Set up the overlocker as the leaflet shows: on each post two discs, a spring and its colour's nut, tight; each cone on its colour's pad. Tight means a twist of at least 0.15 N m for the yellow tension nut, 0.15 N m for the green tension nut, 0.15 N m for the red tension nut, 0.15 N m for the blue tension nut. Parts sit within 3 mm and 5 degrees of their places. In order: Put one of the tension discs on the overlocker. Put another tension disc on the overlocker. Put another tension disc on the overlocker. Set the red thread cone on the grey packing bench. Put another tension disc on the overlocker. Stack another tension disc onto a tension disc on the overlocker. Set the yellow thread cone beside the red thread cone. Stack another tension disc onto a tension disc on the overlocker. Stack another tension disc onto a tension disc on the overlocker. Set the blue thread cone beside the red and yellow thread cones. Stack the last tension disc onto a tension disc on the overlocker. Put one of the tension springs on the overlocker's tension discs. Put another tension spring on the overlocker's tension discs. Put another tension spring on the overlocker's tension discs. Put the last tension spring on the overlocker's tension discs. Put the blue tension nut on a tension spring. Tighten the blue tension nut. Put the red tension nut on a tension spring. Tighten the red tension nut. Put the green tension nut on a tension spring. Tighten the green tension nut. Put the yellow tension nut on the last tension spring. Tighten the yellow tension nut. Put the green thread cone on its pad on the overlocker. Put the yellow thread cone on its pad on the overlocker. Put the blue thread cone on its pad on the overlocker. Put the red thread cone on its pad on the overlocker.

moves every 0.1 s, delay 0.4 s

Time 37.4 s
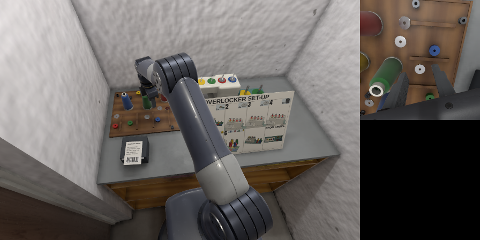C554 R461677402501600500551499414042e495576337 E493554

R496519497
R500509498
R500502499501500500500
hold
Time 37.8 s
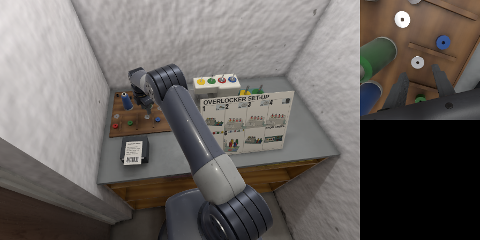C554 R452690399501600500570499428042e489586338 E493554

hold
hold
hold
R502499500
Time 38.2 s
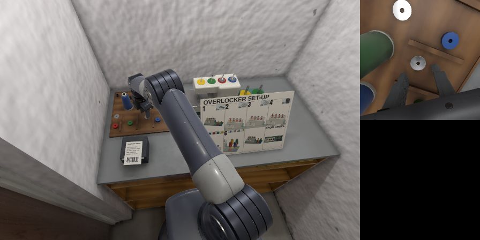C554 R450695398500600500572500430042e488589339 E493554

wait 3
R501504499
R501511500
R500514500
R500514499
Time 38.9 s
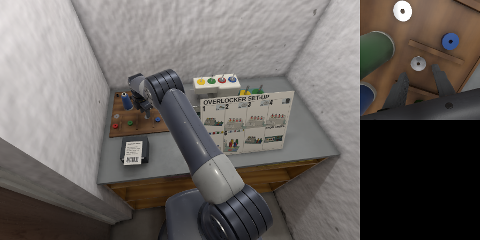C554 R450695399500600500572500430042e488589339 E493554

R501510498
R501507499
R501503500
hold
